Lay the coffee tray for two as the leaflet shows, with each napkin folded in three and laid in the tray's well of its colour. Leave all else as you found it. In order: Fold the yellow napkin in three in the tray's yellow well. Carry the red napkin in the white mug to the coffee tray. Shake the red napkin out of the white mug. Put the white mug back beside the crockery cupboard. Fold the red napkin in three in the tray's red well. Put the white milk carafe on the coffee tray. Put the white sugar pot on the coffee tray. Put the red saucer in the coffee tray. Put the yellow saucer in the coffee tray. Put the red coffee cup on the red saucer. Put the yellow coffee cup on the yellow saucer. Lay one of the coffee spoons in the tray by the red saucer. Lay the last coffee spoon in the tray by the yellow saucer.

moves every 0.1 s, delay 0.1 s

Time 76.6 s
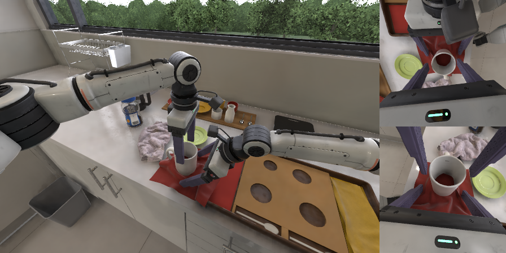C538 R501615335443578525541501591128e609554291 L497594339500600500470500405092e432534300 E497539

R502494497499505497500 L495486510499496497500
R500489499500508499500 L493488513499493495488
R499487499500510499500 L492490515499492494500
R499487500500510499500 L492491517499493494492
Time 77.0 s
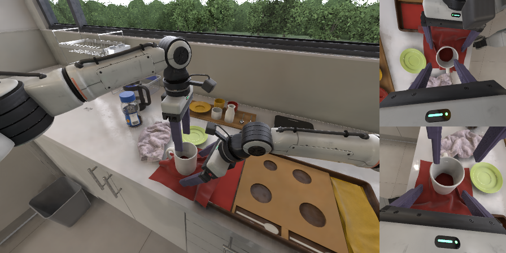C538 R501611334448580530551500586128e608552292 L494588344507600499478500402072e430533300 E497539

R498488500501509499500 L491493517499493495500
R499490500501508500500 L492494515499493496496
R499492499500506500500 L494496511499495497500
R499495499500503500500 L497498507500497498500
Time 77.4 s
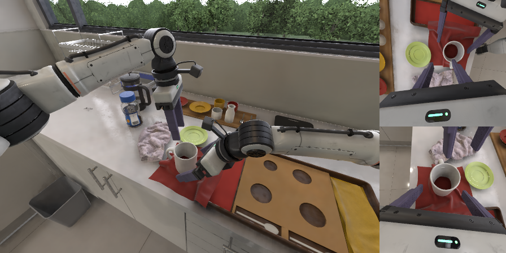C538 R501607334453580537561499579128e606551294 L491585350514599498487500401060e429533300 E497539

R499498500500501500500 L498500503
hold
hold
hold
hold
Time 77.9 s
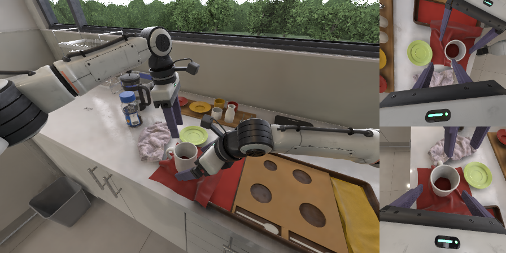C538 R501606334453580537561499579128e606551294 L490585351514599498488500401060e428533300 E497539

hold
L500500499
hold
L500499499
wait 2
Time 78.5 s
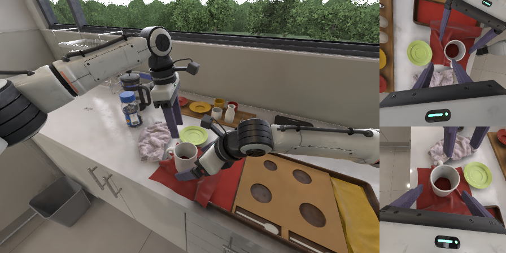C538 R501606334453580537561499579128e606551294 L490585351514599498488500401060e428533300 E497539

R500500500500501500500 L501502501500498500500e500497500
R499499500500502500496 L501503502500495500496
R498498501500503500500 L500503503499492501500
R497498502500503500500 L500505504499489501500
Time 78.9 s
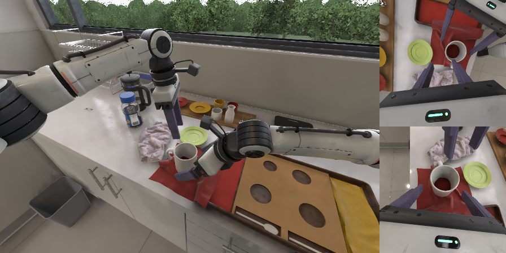C538 R500606334454580539564499577124e605551294 L490587351514599499495499400056e428533300 E497539

R497496503500504500500 L501505505500487501500
R497496503500505500496 L500505505500486502496
R497496503500505501500 L500505505499486502500
R498496503500504501500 L501506506499486502500
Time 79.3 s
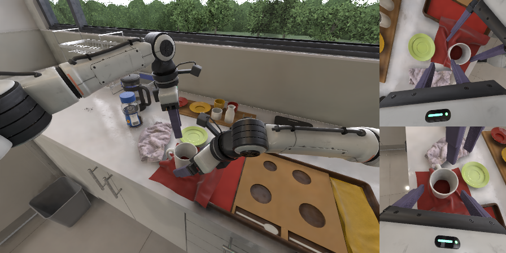C538 R499605335456580542569500573120e603551296 L490589354512599501516499401052e430533300 E497539

R498496502500504500500 L500506506500485502500
R497496502501505500496 L500506505500485502496
R497496502501505500500 L500506505500486502500
R497497502500504501500 L501506505500486501500
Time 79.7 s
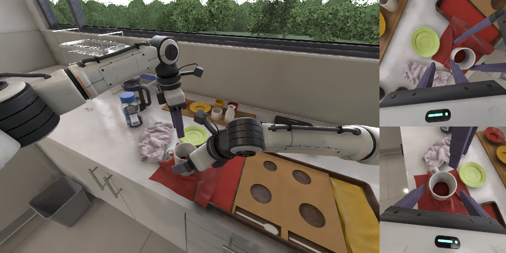C538 R498603336459579545574500568116e600551298 L490591356508600502538499407048e433534300 E497539

R497497503500504501500 L501506504500486501500
R498497503500505500496 L500507504499486502496
R498496502500505500500e493495505 L500508505499486502500e509499500
R498497502500504500500 L501510504500486502500
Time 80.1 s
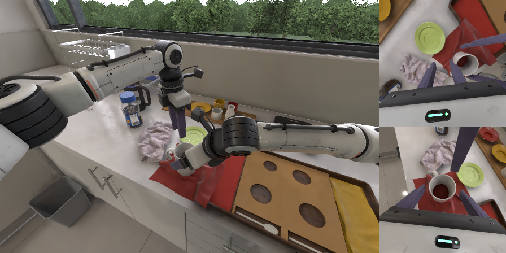C538 R497601338462579548578500562112e597550299 L490595358505600503557499418044e436535301 E497539

R499498501500504500500 L501512503500487501500
R499497502500503500496 L501514502499489501500
R498497501500503500500 L501516502499490501500
R499497501500503500496 L502517502499491501496
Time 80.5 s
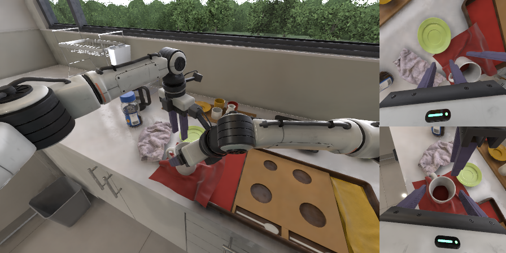C538 R497599338464579550581500558108e595548301 L491600360503600502571500429044e439536301 E497539

R499498501500502500500 L501519502499491501500
R499499501500502500500 L501521501499491501500
R499499501500503500500 L501521500499491501506
R500498501500503500496 L501521500499491501514
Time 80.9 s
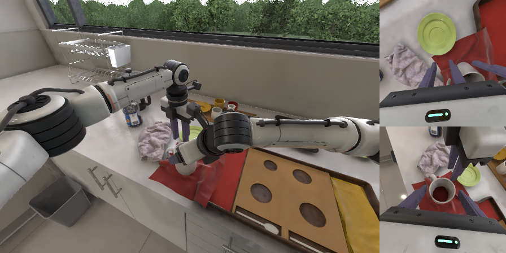C538 R496598339466579551584500555104e593548301 L491609360501600501580499440040e442541301 E497539

R500498501500502500500 L501520500500492501500
R500499501500502500500 L502518500500492501490
R500499501500502500500 L501513500500494500500
L500508500500497500500
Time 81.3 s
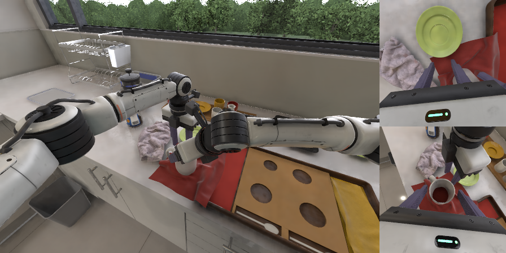C538 R496598339468579552585500552100e592548302 L492616360500600500586500450054e444545301 E497539

hold
L501500500500499500500
hold
L500500500
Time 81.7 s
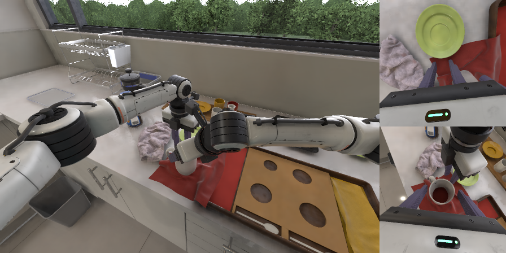C538 R496598339468579552585500552100e592548302 L492617360500600500587500451040e445545301 E497539

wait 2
R500500500500500500460
R500500500500500500460
R500500500500500500460
hold
R500500500500500500460
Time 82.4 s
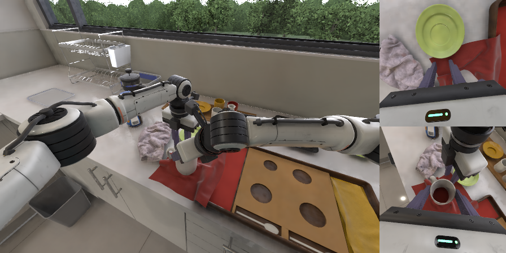C538 R496598339468579552585500552079e592548302 L492617360500600500587500451040e444546301 E497539

R500500500500500500490
R500500500500500500490
R500500500500500500490
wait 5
L500502500
L500503500
L500504500
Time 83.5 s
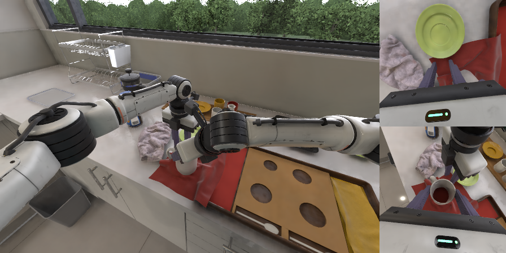C538 R496598339468579552585500552079e592548302 L492618360500600500587500451040e444546301 E497539

L500504500500500500495
L500504500
L500504500500500500494
hold
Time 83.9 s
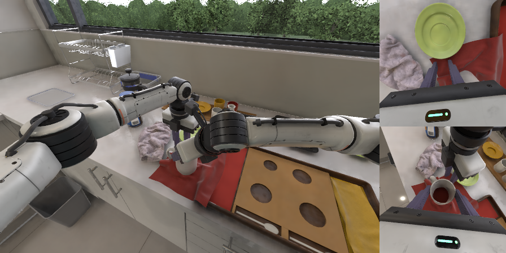C538 R496598339468579552585500552079e592548302 L492619360500600500587500451034e445546301 E497539

hold
hold
L500504500499500500495
hold
hold
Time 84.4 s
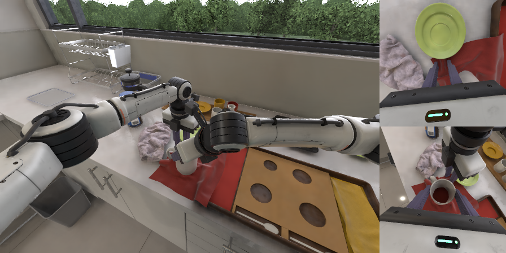C538 R496598339468579552585500552079e592548302 L492619360499600500587500451029e445546301 E497539

hold
L501503500500500499495
hold
hold
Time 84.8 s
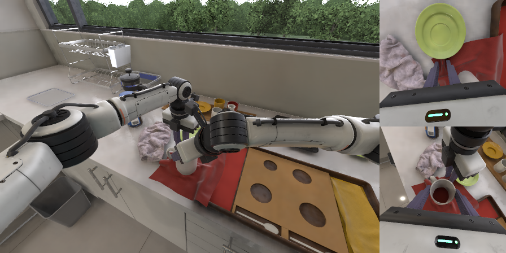C538 R496598339468579552585500552079e592548302 L492618360500600500587500451024e445546301 E497539

L500504499
L500504499499500500495
hold
hold
hold
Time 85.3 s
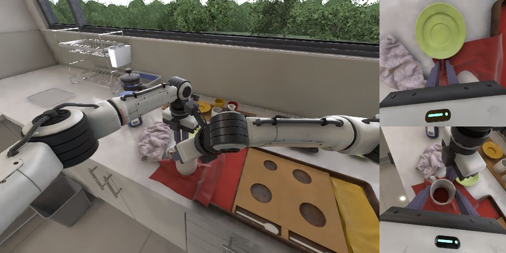C538 R496598339468579552585500552079e592548302 L492619360500600500587500451019e445546301 E497539

L501504499500500499495
hold
hold
hold
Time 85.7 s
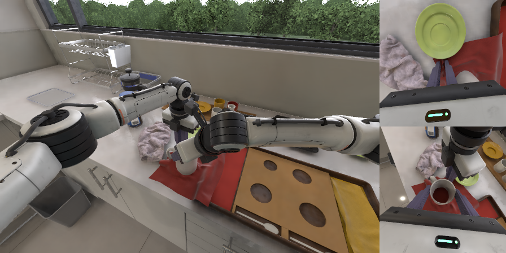C538 R496598339468579552585500552079e592548302 L492619360500600500587500451015e445546301 E497539

L501503499499500500495
hold
L500504499
hold
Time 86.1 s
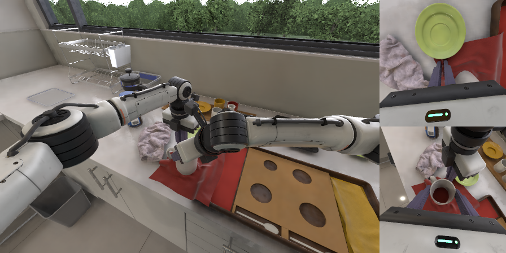C538 R496598339468579552585500552079e592548302 L492618360500600500587500451009e445546301 E497539

L501504499500500500497
hold
hold
hold
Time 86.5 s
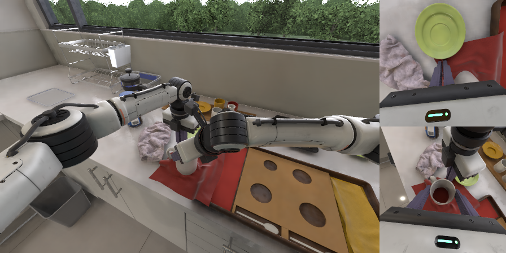C538 R496598339468579552585500552079e592548302 L492619360499600500587501451006e445546301 E497539

hold
L500503500499500499490
hold
L500504499
hold
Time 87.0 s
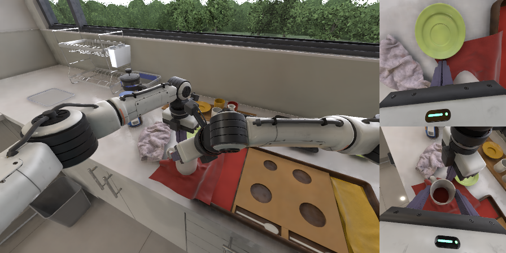C538 R496598339468579552585500552079e592548302 L492618360500600500587500451002e445546301 E497539

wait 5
L500501500500500500500
L500502499
L500501498
L499499498500500499500
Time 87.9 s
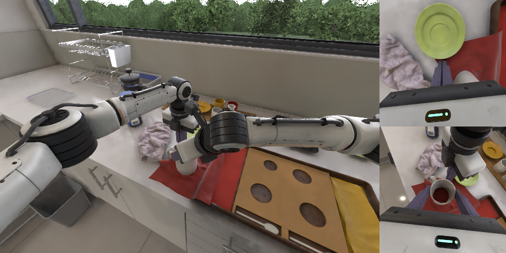C538 R496598339468579552585500552079e592548302 L492618360500600500587500451002e444546301 E497539

L499496498
L500494498500500498500
L501494498
L499495498500500499500
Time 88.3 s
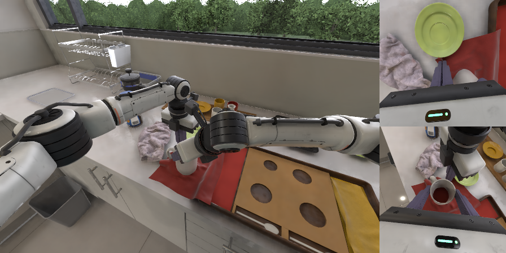C538 R496598339468579552585500552079e592548302 L492617359502600501587498451002e441546301 E497539

L500495498500500499500
L500494498500500499500
L500494498500501499500
L499495498500500498500
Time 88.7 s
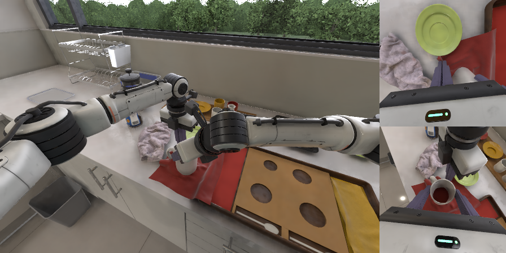C538 R496598339468579552585500552079e592548302 L492614358504600501587497451002e439545301 E497539

L500495498
L500495498500500499500
L500495497500501499500
L500495497500500498500
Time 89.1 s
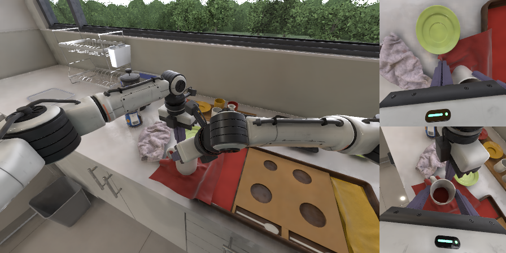C538 R496598339468579552585500552079e592548302 L492612357506600501587496451002e436544301 E497539

L500495497500500498500
L500496497500500498500
L500496497499500498500
L501495497499500498500
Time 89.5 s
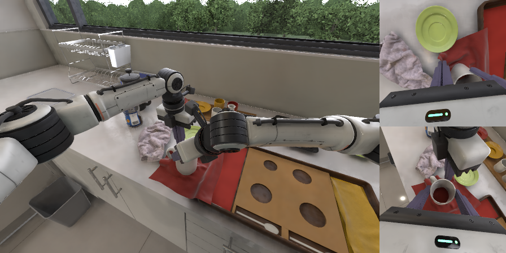C538 R496598339468579552585500552079e592548302 L491610356509600501587493451002e433544300 E497539

L501495497500500498500
L500495497500500498500
L500496497500501498500
L500496497500501498500
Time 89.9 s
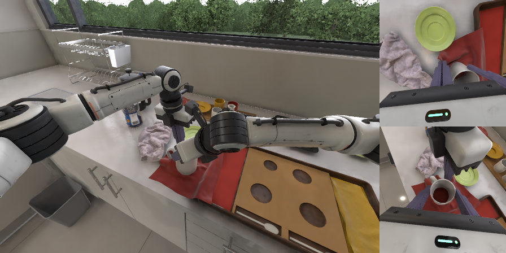C538 R496598339468579552585500552079e592548302 L492608355512599501586490451002e430544300 E497539

L500495497500500498500
L500495497500500498500
L501495497500500498500
L501495498
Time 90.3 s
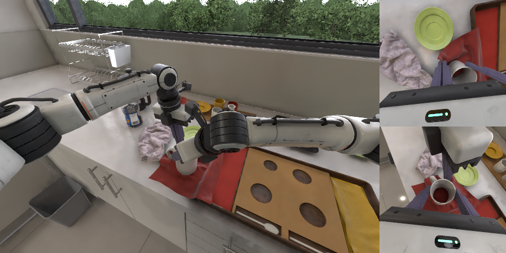C538 R496598339468579552585500552079e592548302 L492606353515599501586488450002e427544300 E497539

L501495498500500498500
L501495498
L500495498499500498500
L501494498
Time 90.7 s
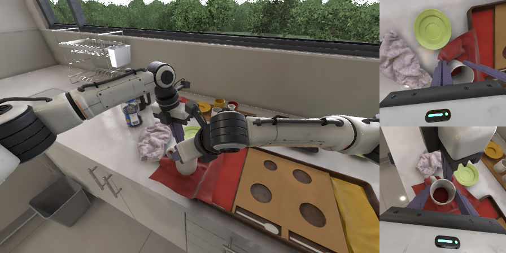C538 R496598339468579552585500552079e592548302 L492603353517599501585486450002e426543299 E497539

L500494498500500499500
L500494498500500499500
L500494499
L500494499500501499500
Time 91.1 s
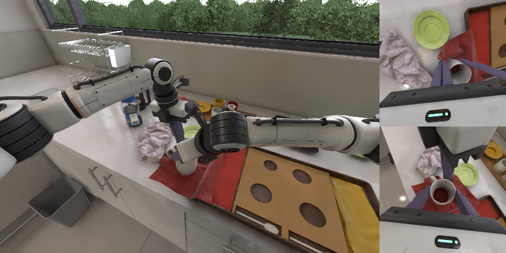C538 R496598339468579552585500552079e592548302 L492601352519598501585484450002e425543299 E497539

L500494498500501498500
L499494498
L500494498499500499500e497494500
L501492498499500499500
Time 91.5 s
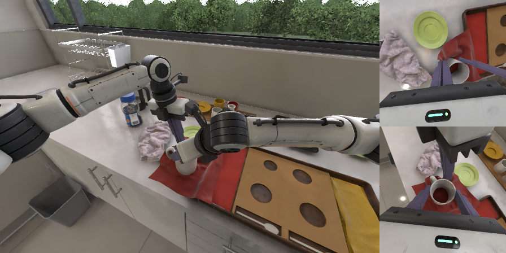C538 R496597339467579552585500552079e592548302 L492599351521598501585483450002e423541299 E497539

L501491498
L501492498499500499500
R500501500500500500500 L500502500
hold
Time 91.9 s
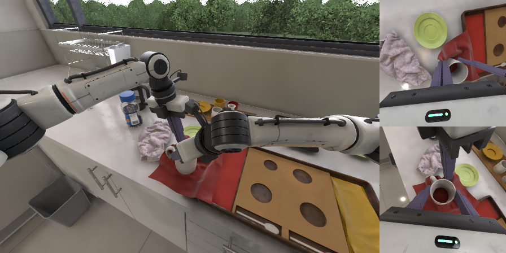C538 R496596339467578553585500553079e593548302 L492597351522598501585482450002e423541299 E497539

L500502500500500500500
hold
L500499499
R500499500
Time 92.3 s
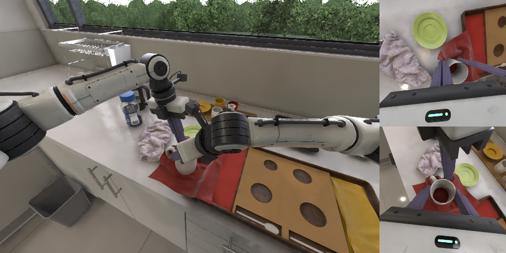C538 R496597339467578553585500553079e592548302 L493598351522598500584481450002e423541299 E497539

hold
L500497500
L500496500
L500496500
L500496500
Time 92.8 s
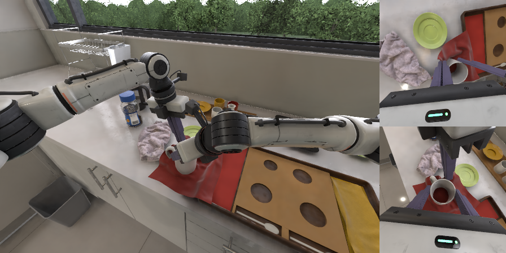C538 R496596339467578553585500553079e593548302 L493597351522598500585481450002e423541299 E497539

L500496499
L500496499
hold
hold
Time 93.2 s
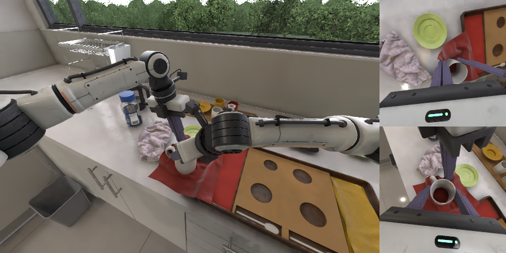C538 R495596339466578553585500553079e593548302 L493596351522598501585481450002e423540299 E497539

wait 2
L500497500
L500495500
L500495499
L500495499
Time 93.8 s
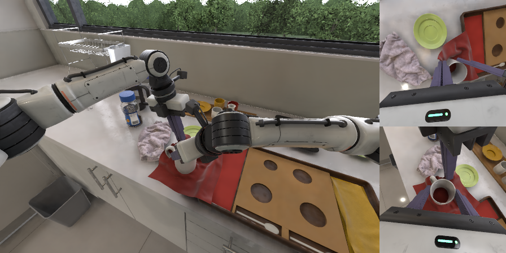C538 R495596339466577554585500553079e593548302 L493596351522598501585481450002e423540299 E497539

L500494500
hold
L500496499
hold
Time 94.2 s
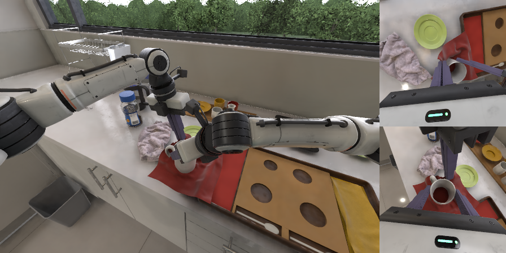C538 R495596339466577554585500553079e593548302 L493595351522598501585481450002e423539299 E497539

hold
hold
hold
hold
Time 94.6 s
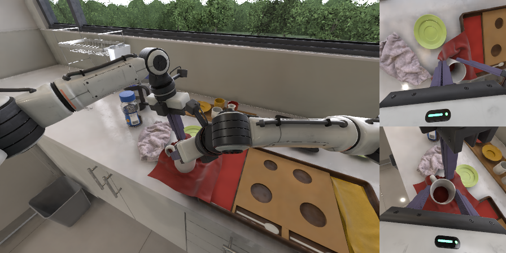C538 R495596339466577554585500553079e593548302 L493594351522598501584481450002e423539299 E497539

L499497499
L499496499
L500495500
L500495500
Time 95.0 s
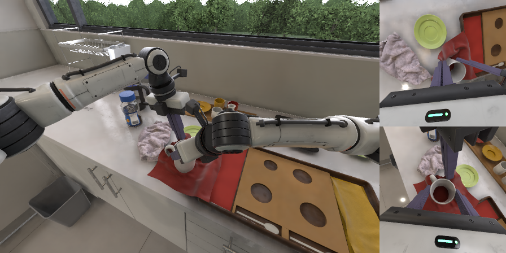C538 R495596339466577554585500553079e593548302 L493594351522598501585481450002e423539299 E497539

L500495499
L499495499
hold
hold
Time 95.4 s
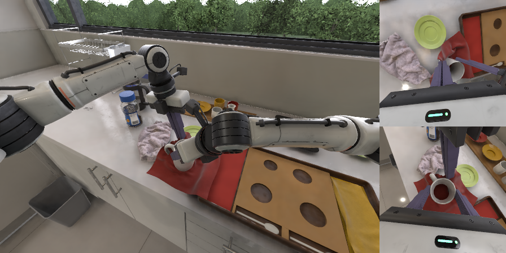C538 R496596339466577553585500553079e593548302 L493593351522598501584481450002e423539299 E497539

hold
hold
hold
hold
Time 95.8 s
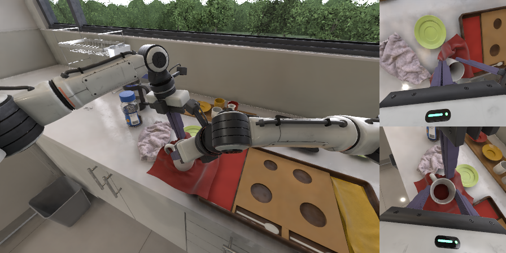C538 R495596339466578553585500553079e593548302 L493593351522598501584481450002e423539299 E497539

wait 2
L500500500499500499500
L499503501
R501502500 L498507502498501498500
L498511504498501497500
R501501499 L498513504498501496500
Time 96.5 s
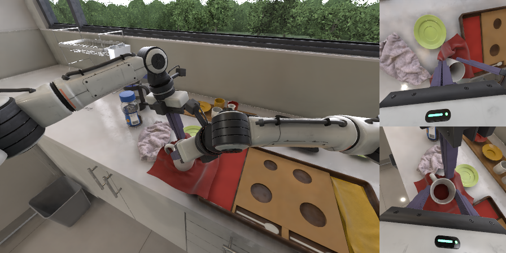C538 R496596339466578553585501553079e593548302 L492595352525597498583478450002e423541299 E497539

L499514504498500496500
R500500499499500499500 L499513505498500496500
R500500499497500498500 L499512505498501496500
R501501499495500497500 L499512505498501496500
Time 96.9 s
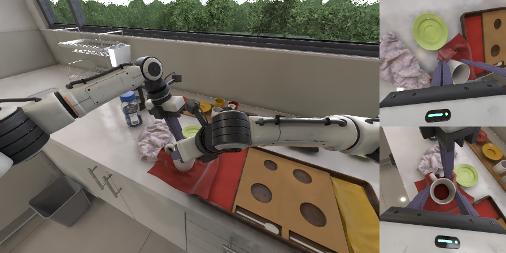C538 R496596339467579552585500552079e592547302 L492601354530595495582471450002e423545299 E497539

R501501499495500496500 L499511505498500497500
R501501499494500496500 L499511505498500497500
R501501499494500496500 L499510505499500497500
R501501498494500496500 L499509505499500497500
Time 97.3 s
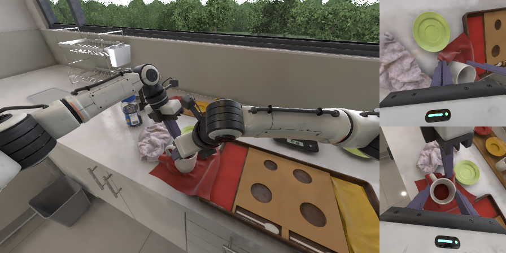C538 R496597338472585545585500552079e589545304 L491606356535593492580466450002e425549299 E497539

R501501498495500497500 L499508504498500497500
R501500499496500498500 L499506503
R501500499497500498500 L499504502500500499500
hold
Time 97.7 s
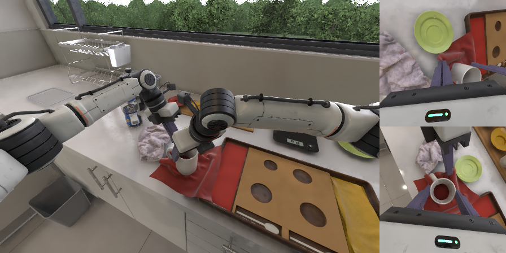C538 R497597338477589538585500553079e586544305 L491609357538592490578462451002e426550299 E497539

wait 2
R500500500
R500501500
hold
L500500501
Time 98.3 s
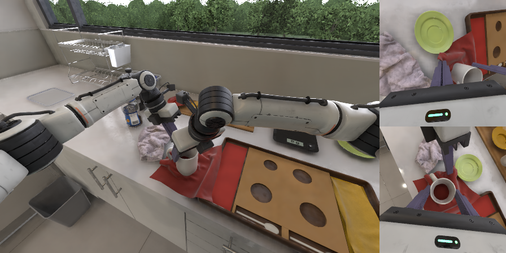C538 R497598338477590538585499553079e586544305 L491609358539592491578462451002e426551299 E497539

hold
hold
R500501500500500500515
hold
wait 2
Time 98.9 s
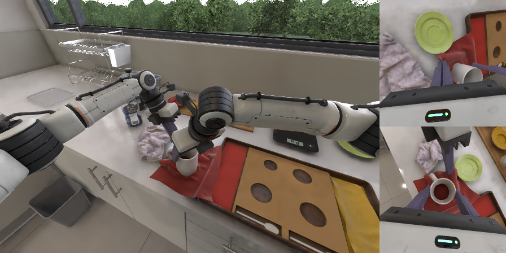C538 R497598338477590538585499553085e586544305 L491609358539592491578462451002e426550299 E497539

hold
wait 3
R499501501
R499503502
R499504501500500501500
